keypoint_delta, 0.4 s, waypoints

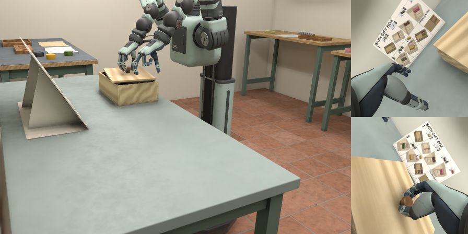R -200 298 1442, 0 100 0, -74 0 -67, 23, tips 13 22 104, 20 56 105, 5 58 105, -8 35 47. L -99 258 1217, 0 100 0, 88 0 47, 76, tips 12 5 104, 20 -84 105, 5 -83 105, -8 -34 56. Base. Camera 423, 1 34 94, 100 -2 0

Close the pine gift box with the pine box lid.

R499492501488500490512500509t501518495i499493498m500490497r500501499 L500500500505500502497500498t500500499i500501500m501499500r500500500 B500500500
